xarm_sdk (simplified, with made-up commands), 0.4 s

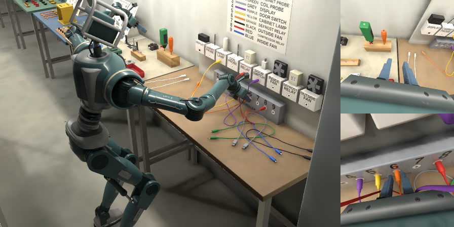R 693 -307 68, 69 0 -73, 0 -100 0, 23. L 468 388 303, 70 -14 -70, -20 -98 0, 30. Base. Camera -488 -1530 1021, 43 74 -53, 85 -52 -4
right.set_servo_cartesian([692.6, -306.6, 68.4, 179.7, -43.3, 0.1])
right.set_gripper_position(177)
left.set_servo_cartesian([468.3, 388.2, 303.4, 179.6, -45.4, -11.1])
left.set_gripper_position(234)
base.move(0.0, 0.0, 0.0)

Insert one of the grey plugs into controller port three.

right.set_servo_cartesian([688.1, -307.7, 72.4, 179.6, -43.2, 0.1])
right.set_gripper_position(195)
left.set_servo_cartesian([468.6, 388.2, 303.4, 179.6, -45.4, -11.1])
base.move(0.2, 0.0, 0.0)
